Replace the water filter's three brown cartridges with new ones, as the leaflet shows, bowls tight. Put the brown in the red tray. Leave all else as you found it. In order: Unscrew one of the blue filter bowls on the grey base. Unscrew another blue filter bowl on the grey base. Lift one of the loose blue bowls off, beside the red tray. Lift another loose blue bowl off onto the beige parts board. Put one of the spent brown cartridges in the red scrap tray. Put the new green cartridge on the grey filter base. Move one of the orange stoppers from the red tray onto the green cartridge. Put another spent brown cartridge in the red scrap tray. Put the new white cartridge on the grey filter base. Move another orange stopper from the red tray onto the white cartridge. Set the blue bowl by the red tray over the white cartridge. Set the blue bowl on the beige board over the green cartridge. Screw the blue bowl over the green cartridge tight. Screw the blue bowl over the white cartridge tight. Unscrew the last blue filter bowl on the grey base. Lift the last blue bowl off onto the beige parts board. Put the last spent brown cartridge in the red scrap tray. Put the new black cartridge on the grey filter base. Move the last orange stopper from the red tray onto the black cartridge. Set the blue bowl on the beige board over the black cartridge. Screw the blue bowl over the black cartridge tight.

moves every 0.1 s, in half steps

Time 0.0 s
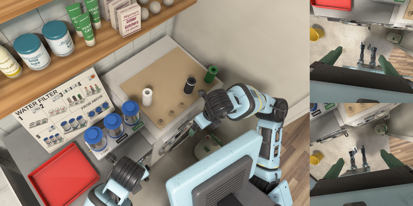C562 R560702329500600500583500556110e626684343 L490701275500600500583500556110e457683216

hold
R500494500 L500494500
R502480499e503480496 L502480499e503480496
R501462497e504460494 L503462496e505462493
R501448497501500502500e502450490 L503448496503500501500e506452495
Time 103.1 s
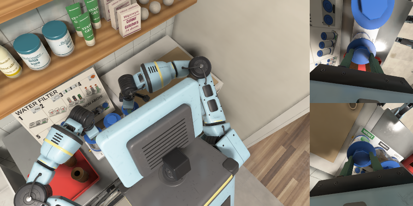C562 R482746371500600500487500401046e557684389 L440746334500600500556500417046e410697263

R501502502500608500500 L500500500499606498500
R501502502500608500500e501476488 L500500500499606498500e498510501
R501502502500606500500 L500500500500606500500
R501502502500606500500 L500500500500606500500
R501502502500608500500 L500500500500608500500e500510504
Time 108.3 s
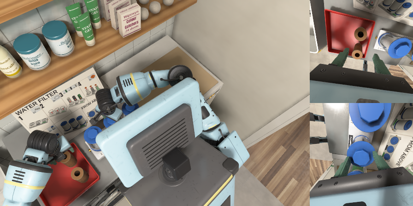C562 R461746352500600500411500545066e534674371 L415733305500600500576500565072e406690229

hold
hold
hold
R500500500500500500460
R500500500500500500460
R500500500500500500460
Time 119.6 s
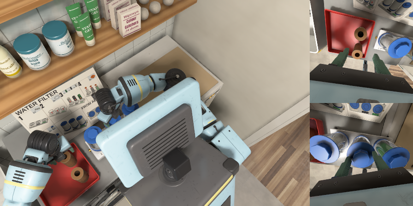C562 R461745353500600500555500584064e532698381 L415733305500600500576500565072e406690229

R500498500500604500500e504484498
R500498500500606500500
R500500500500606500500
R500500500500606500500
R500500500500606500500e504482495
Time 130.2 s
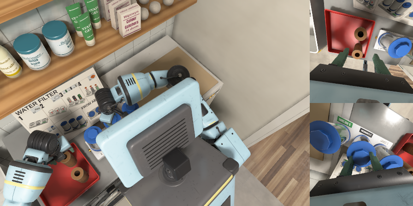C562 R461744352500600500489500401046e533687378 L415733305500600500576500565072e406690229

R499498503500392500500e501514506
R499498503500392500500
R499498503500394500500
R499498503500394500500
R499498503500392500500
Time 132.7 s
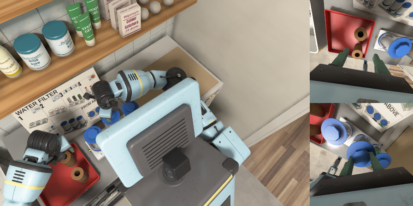C562 R461729353500600500506500600046e531693379 L415733305500600500576500565072e406690229

R500396500e500436473
R502404499500502500500e505430470
R503438501e507450478
R500478500e502480490
hold
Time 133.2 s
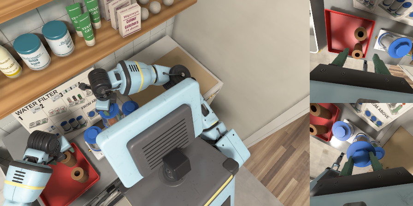C562 R461712353500600500507500600046e531680373 L415733305500600500576500565072e406690229

hold
hold
hold
R517462516500512500500
R536432535500524500500e539458502
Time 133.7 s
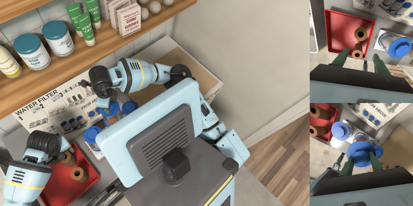C562 R463707355500600500513500599046e532679373 L415734305500600500576500565072e406690229

R558434551501528502500e561452514
R571460563500526500500e571472529
R576480569500524500500e577492539
R577494571500524500500e577504541
R577502571500522500500e577510539
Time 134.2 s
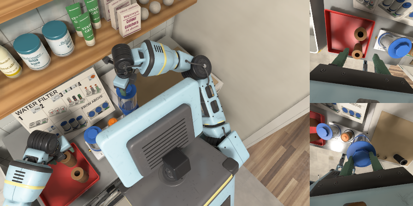C562 R482700372500600500536500593046e551673381 L415734305500600500576500565072e406690229

R576506569499520498500e576514535
R576514569500522500500e577518532
R573526568500524500500e574524530
R568542562499524498500e572530526
R560556555499526498500
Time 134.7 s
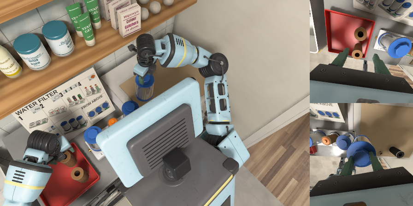C562 R502708390500600500555500584046e572679390 L415733305500600500576500565072e406690229

R547574543500526500500
R533588530500526500500
R518598518500524500500
R508598507500522500500e522536511
R503594501500520500500e518532509
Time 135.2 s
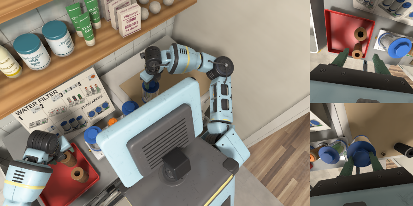C562 R508733396500600500572500569046e584691395 L415733305500600500576500565072e406690229

R500584500500516500500e509534509
R500570500e504528507
R501552502
R500528500500500500500
hold
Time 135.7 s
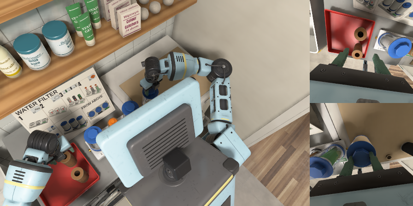C562 R508748396500600500576500565046e585697396 L415733305500600500576500565072e406690229

hold
R500496500
hold
hold
R500508500
R500518500
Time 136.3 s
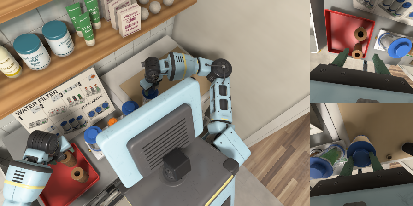C562 R508749396500600500576500565046e585698396 L415733305500600500576500565072e406690229

R502524499
R502522499
R499514498
hold
hold
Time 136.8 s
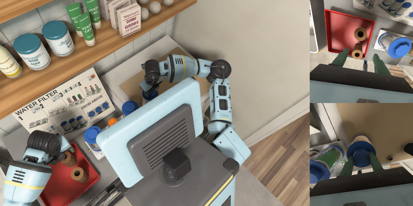C562 R508752396500600501576500565046e585699397 L415733305500600500576500565072e406690229

hold
R500504500498500501534 L514488513500500500505
R500500500 L531476529
R501476502501502502500 L552482552
R509448504504506503500 L567496569500500500497
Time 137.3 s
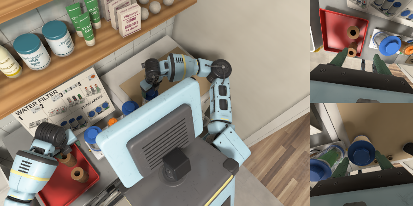C562 R508749396499600501577500564080e585699397 L423730313500600500576500565077e407687236

R544450516508512507500 L573506577e518482587
R583468529514518509500e596496485 L575512576e525480588
R604486536514522511500e614510477 L575514576500500500500
R606496535514520511500e613524471 L573512577
R605506534515518508500e610532464 L571518576
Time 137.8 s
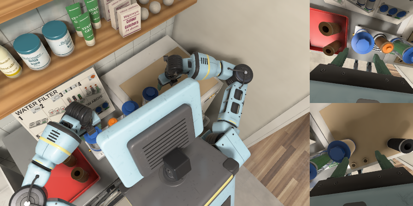C562 R529743404492599512586500552080e609700392 L441733331500600500576501565074e414683260

R605508534515518508500 L572522575
R605510534514518506500 L571526572
R606510535514520506500 L567528569
R604514536516520505500 L553536554
R599522535516520505500 L534538534e525512539
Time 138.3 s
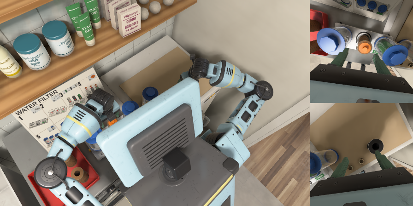C562 R560746414489595530594500534080e635711378 L460742351500600499576501565074e425686281

R578530525516518505500 L515526517
R552534518513514504500
R526524511507508501500
hold
R500500500
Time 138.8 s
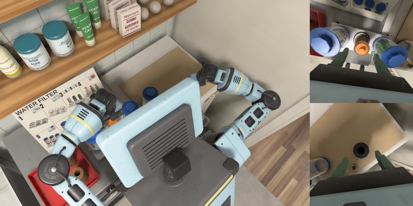C562 R569752418490592538597500526080e645717368 L461744352500600500576500565074e426687283

hold
R500502500 L500504500
R497518508 L500524500
R497534515 L500550500
R497548520 L498566501
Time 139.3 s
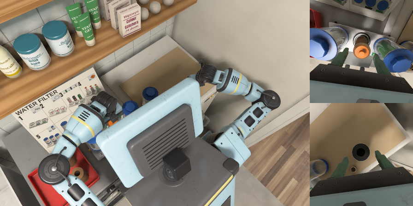C562 R569757420490592537597500526080e645717368 L461751352500600500576500565074e425689284

R495552521 L500568500
R495552521 L500558500e496524506
R496548518 L500542500
R497538515 L500520500
R497526511 L500506500
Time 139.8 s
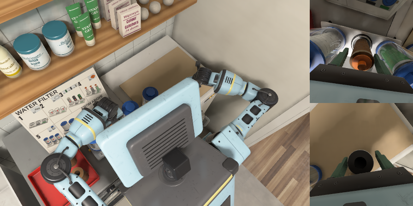C562 R568769424490592537597500526080e643717370 L461762352500600500576500565074e424695285

R499514507
hold
hold
hold
R500500500500500500460 L500500500500500500460
R500500500500500500460 L500500500500500500460
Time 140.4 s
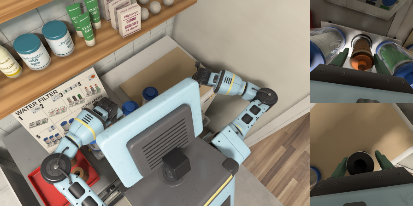C562 R568770425490592538597500526080e643717370 L461762352500600500576500565073e424696285

R500500500500500500460 L500500500500500500460
R499500498500500500460 L500500500500500500460
R500500500500500500490 L500500500500500500490
R500500500500500500490 L500500500500500500490
R500486500500500500490 L500488500500500500490
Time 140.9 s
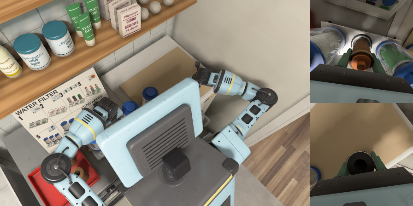C562 R568770425490592538597500526056e643717370 L461762352500600500576500565055e424696285

R500460500 L500468500
R495430498500496500500 L500444500
R490408494500492500500 L500428500
R477400487500490500500 L499414498e511454490
R466404477500488500500 L496400497
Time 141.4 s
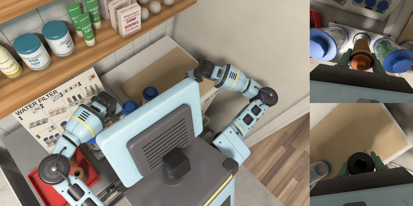C562 R565752424488592537595500531056e641715372 L461747352500600500576500565055e426688283

R467430479500490500500 L497416499
R483468489 L497458499
hold
hold
R500498500
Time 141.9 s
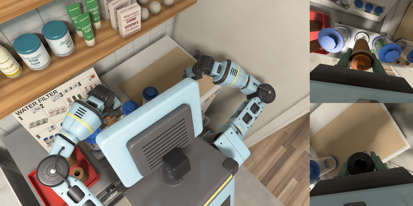C562 R561742421486592536594500535056e638713375 L460736352500600500576500565055e427683282

R483484489500498500500 L493476495
R453460470500494500500 L482436487
R430448455500490500500 L464414474
R416456446500488500500 L446422456
R412470442500490500500 L430444444e467480436
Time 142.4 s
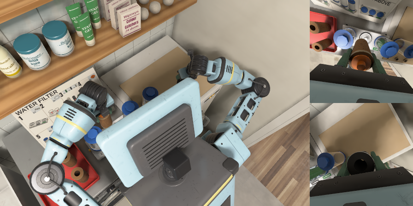C562 R548734412484592536591500541056e629708382 L453721346500600500576500565055e425678275

R412476442500490500500 L420468436e461490428
R412478442500490500500 L415488431e456504424
R409480441500490500500 L412500430e458514423
R409480441500490500500e411458528 L412506430e462516423
R410480443500490500500e407456521 L413508432
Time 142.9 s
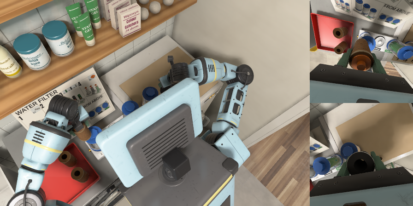C562 R524728397481592534587500549056e607698392 L430718328500600500576500565055e414680255

R411478445500492500500e404458515 L416508433
R413482444500492500500e404466511 L415510436
R413482441498490501500e405470504 L415510436
R413482441498490501500e405466495 L414512434
R412478442501490502500 L416522433
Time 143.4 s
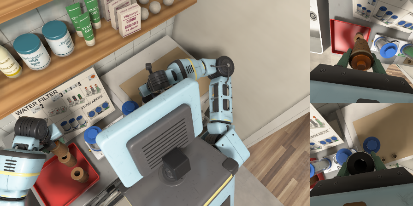C562 R500723381479592532583500556056e581688394 L407721310500600500576500565055e407686236

R412476442501490502500 L418534437500498500500
R412480442500490500500 L426554444
R413482444500490500500 L440572454
R413492444500490500500 L458588466e494536463
R411504445501488502500e417490466 L472598476
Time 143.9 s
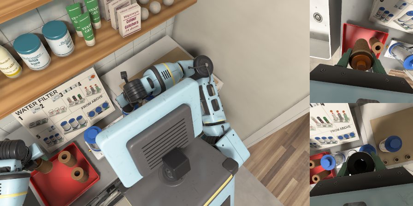C562 R476718365476592530578499563056e554682387 L389737296500600500576500565055e405696222

R417528448501486502500e423502468 L484594486
R430556455501486502500e437520478 L495580494
R450582468498486501500 L499554498
R470596482498488501500 L500522500
R486602491501490502500
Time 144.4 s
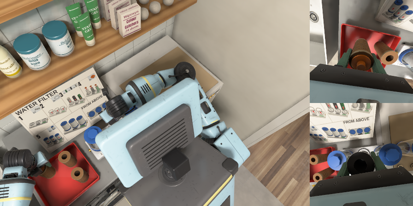C562 R459734355472592527569500572056e539688382 L387755294500600500576500565055e404703219

R495604496501490502500
R499590498500492500500
R500570500
R502544499500498500500
R502520499
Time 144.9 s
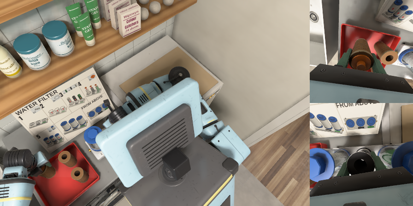C562 R458756354471592526565500576056e537700385 L387755294500600500576500565055e404703219

hold
hold
hold
R500510500 L500520500
R502522499 L501540502
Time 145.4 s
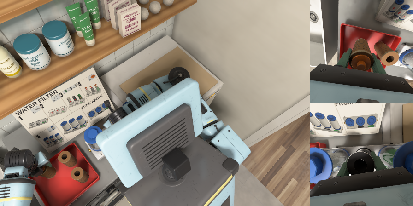C562 R458758354470592526565500576056e537700385 L387758294500600500576500565055e404703219

R502528499 L500552500
R502524499 L500550500
R500514500 L500542500
L499530498
L501514497
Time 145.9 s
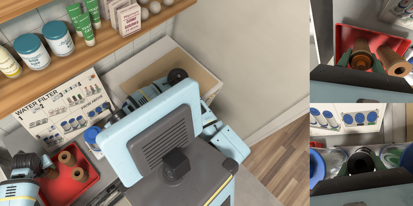C562 R459762354470592526565500576056e537703385 L387768295500600500576500565055e403707219

L502504499
hold
hold
R500506500 L500504500500500500514
R500510500 L500500500
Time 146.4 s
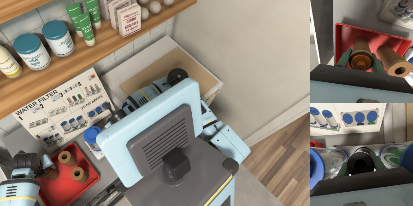C562 R459763354471592526565500576056e537703385 L387769294500600500576500565064e403708219

R500514500 L500480500
R500512500 L500454500
R502508499 L502444499
L502446499e501480502
L500466500e501484502
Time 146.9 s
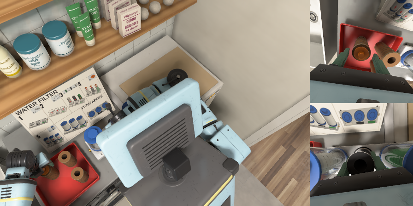C562 R459765354470592526565500576056e537705386 L387758294500600500576500565069e404704219

Le501494502
hold
hold
R500502500500500500519 L500500500500500500460
L500500500500500500460
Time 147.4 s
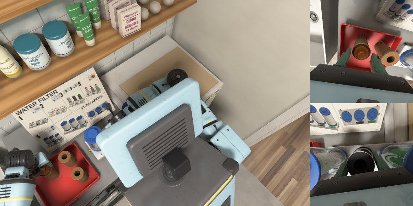C562 R459765354470592526565500576073e537705385 L387757294500600500576500565052e404704219

L500500500500500500460
R500500500 L500500500500500500460
L500500500500500500469
hold
R500496500 L500496500
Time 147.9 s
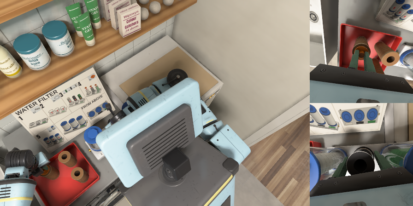C562 R459765354470592526565500576075e537705386 L387757294500600500576500565016e404704219

R499476498 L500478500
R497450499 L503454501
R498424501499500498500 L514430511
R501414502 L525420518e505464518
R503442501e507462496 L521446514
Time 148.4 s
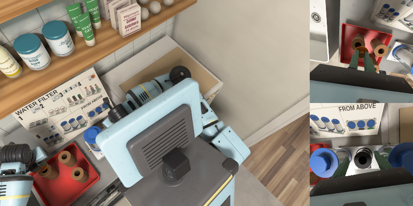C562 R459749354471592525565500576075e538697385 L391742297499600500576500565016e404699221

R503480501
L498500501499500498500
hold
hold
hold
